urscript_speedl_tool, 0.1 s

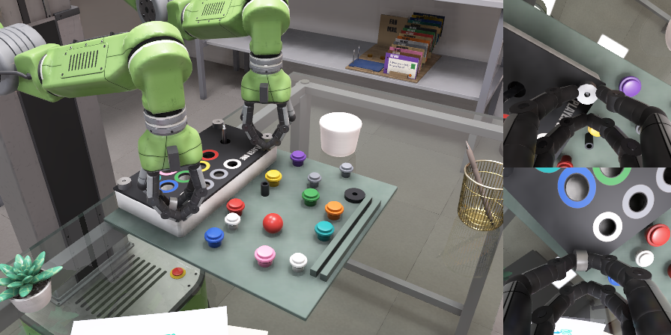R -129 477 614, 0 100 1, 96 0 27, 6, tips 19 -17 145, 18 4 145, -18 5 145, -18 -5 145. L 19 480 832, 0 100 0, 99 0 -12, 16, tips 19 16 146, 18 -17 146, -18 -4 146, -18 5 146. Base. Camera 551, -1 55 84, 100 2 0

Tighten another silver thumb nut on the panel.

speedl(in_tool([0.014, -0.025, -0.001, -0.02, 0.01, 1.70]), a=5) # right
rq_move(255) # right
set_thumb([0.000, 0.000, 0.000]) # right
set_index([0.000, 0.000, 0.000]) # right
set_middle([0.000, 0.000, 0.000]) # right
set_ring([0.000, 0.000, 0.000]) # right
speedl(in_tool([0.004, -0.038, -0.002, -0.04, 0.00, 1.72]), a=5) # left
rq_move(252) # left
set_thumb([0.000, 0.000, 0.000]) # left
set_index([0.000, 0.000, 0.000]) # left
set_middle([0.000, 0.000, 0.000]) # left
set_ring([0.000, 0.000, 0.000]) # left
set_base([0.000, 0.000, 0.00])
